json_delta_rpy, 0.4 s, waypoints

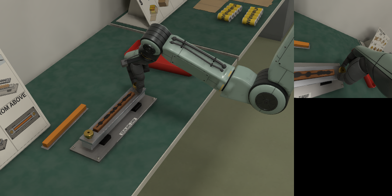R 618 146 921, 0 -1 -100, 95 -32 0, 11, tips 21 36 149, 21 77 150, 8 54 76, -14 51 67. Camera -263 871 1737, 60 -52 -61, -68 -74 -4

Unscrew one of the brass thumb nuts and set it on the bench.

{"arm": {"position": {"x": 0.7, "y": -1.1, "z": -0.2}, "rotation": {"roll": 0.4, "pitch": 0.0, "yaw": 15.0}, "grip": 0.00, "thumb": {"thumb_x": 0.0, "thumb_y": 15.0, "thumb_z": -4.0}, "index": {"index_x": 2.0, "index_y": -15.0, "index_z": -4.0}, "middle": {"middle_x": -0.1, "middle_y": 0.0, "middle_z": 0.6}, "ring": {"ring_x": 0.0, "ring_y": 0.0, "ring_z": -0.1}}}
